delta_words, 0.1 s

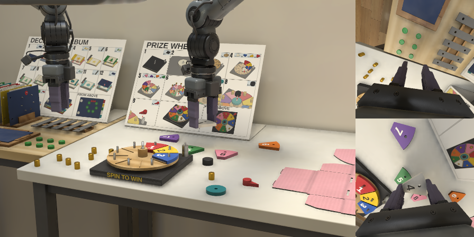R 67 341 1320, 0 100 1, 76 0 66, 57. L -339 312 1393, 0 100 0, 23 0 97, 38. Base. Camera 421, 0 24 97, 100 1 0

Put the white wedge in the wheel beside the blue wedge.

R left 32 up 19 near 47 cw 24 close 10 L right 0 tipaway 0 B500500500
